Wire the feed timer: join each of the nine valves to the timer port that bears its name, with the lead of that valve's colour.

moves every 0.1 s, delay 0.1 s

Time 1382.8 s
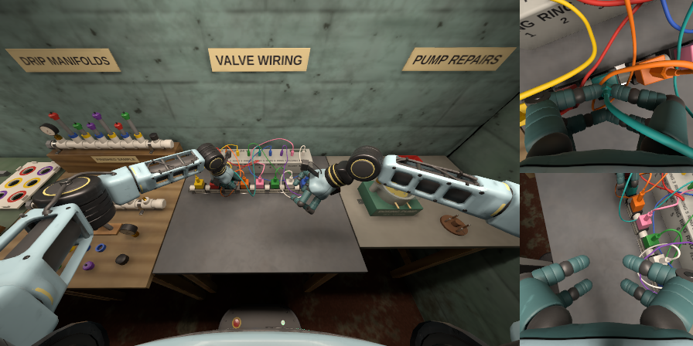C549 R527613322443581515526500597037t519473611i519527611m481527611r481473611e616559265 L464645358509596526594500467005t519511606i519489606m481496606r481504606e411572288 E500549

hold
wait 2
Lt500486488i500521479m500518481r500482480
Lt500494495i500512490m500507492r500493492
Lt500504501i500498500m500492501r500508501
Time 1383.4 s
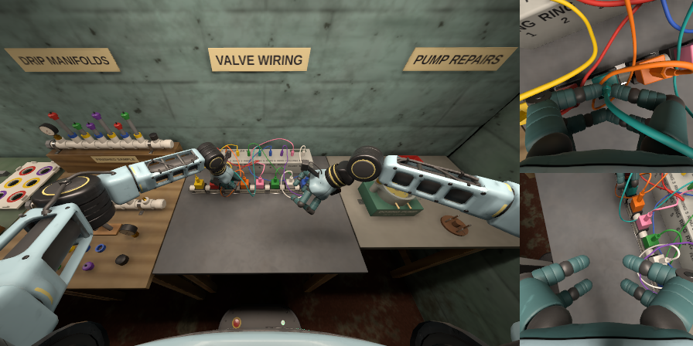C549 R527613322443581515526500597037t519473611i519527611m481527611r481473611e616559265 L465645358508596525595500467006t519511607i519489607m481495606r481505606e411572288 E500549

Lt500508503i500492502m500486503r500514503
Lt500508503i500491502r500513503
Lt500507502i500491502
Lt500502501i500493502
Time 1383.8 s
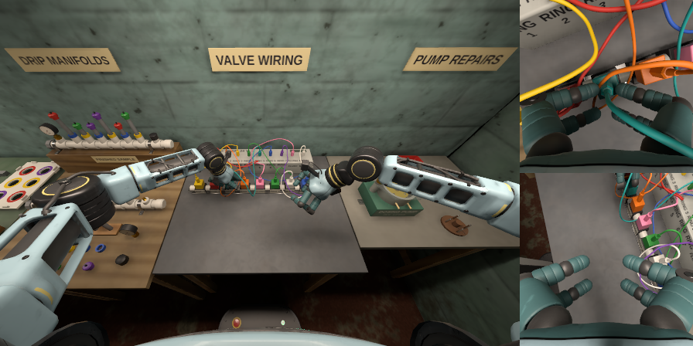C549 R527613322443581515526500597037t519473611i519527611m481527611r481473611e616559265 L465645358508596525595500467022t519520609i519482609m481483609r481517609e411572288 E500549

L499500499t500500499i500495501
hold
Lm500499500
Lt500499500
Li500501500
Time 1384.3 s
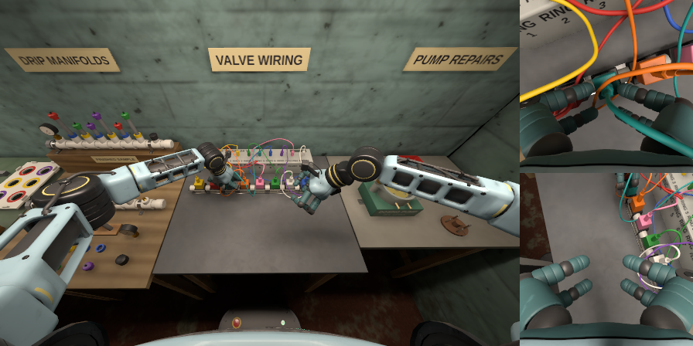C549 R527613322443581515526500597037t519473611i519527611m481527611r481473611e616559265 L464645358508596525595500467025t519519609i519478609m481481609r481519609e411572288 E500549

L500498499
L500497499i500502500e502497502
L499493497i500502500e499493502
L498487495i500502500e495492500
L496479491
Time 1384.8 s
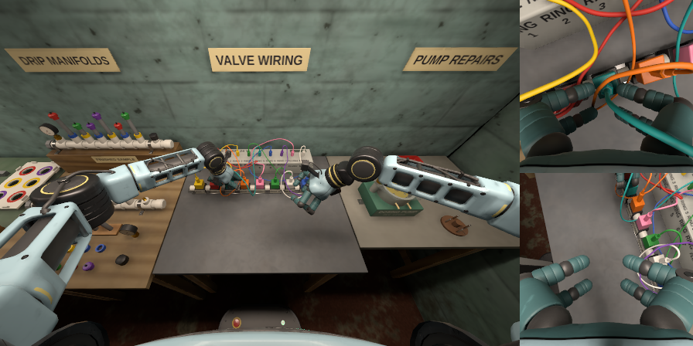C549 R527614322443581515526500597037t519473611i519527611m481527611r481473611e616559264 L464643357508596525594500467023t519519609i519480609m481481609r481519609e410570288 E500549

L495471485
L493463481
L493455478
L492449477
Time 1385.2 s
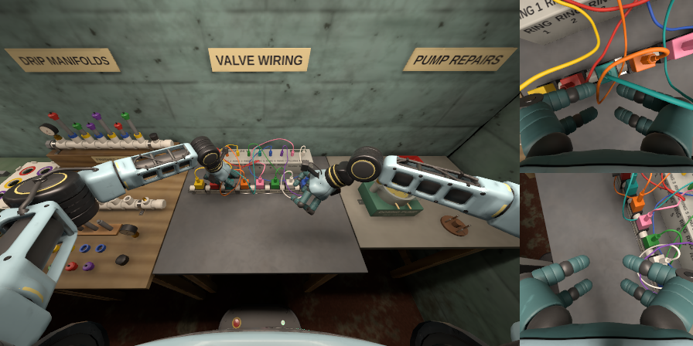C549 R527614322443581515526500597037t519473611i519527611m481527611r481473611e617559265 L463633352509596526595500467022t519519609i519481609m481481609r481519609e404566286 E500549

L493443478e480477491
L493443479500501500500e481474491
L494447479501503500500e483479490
L494459479502507499500e483485488
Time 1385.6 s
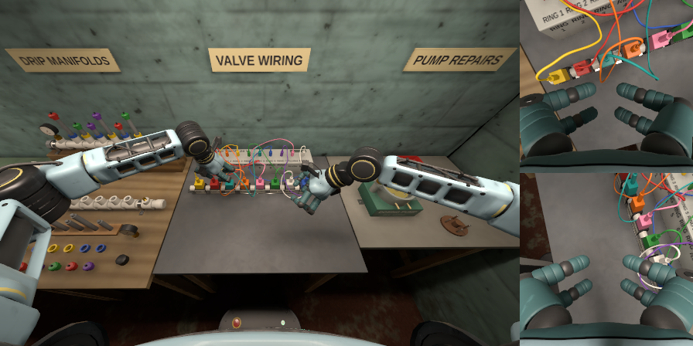C549 R527614322443581515526500597037t519473611i519527611m481527611r481473611e617559265 L461615346509596526594500466022t519519609i519481609m481481609r481519609e397558282 E500549

L495473479503512498500e482491485
L495487479504517496500
L496497479505520495500
L496503479505522494500
